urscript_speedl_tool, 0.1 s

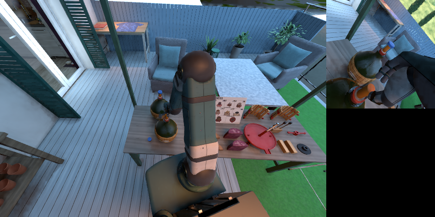R 28 718 526, 0 100 5, -20 -5 98, 32, tips 15 23 124, 21 70 125, 4 70 125. Base. Head -17 52. Camera 1804, 0 78 62, 100 0 0

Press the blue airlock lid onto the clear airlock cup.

speedl(in_tool([0.032, -0.001, -0.070, 0.00, 0.00, 0.00]), a=5)
rq_move(131)
set_thumb([0.009, -0.110, 0.000])
set_index([0.000, 0.123, 0.000])
set_middle([0.000, 0.103, -0.001])
set_base([0.000, 0.000, 0.00])
set_head([0.00, 0.00])
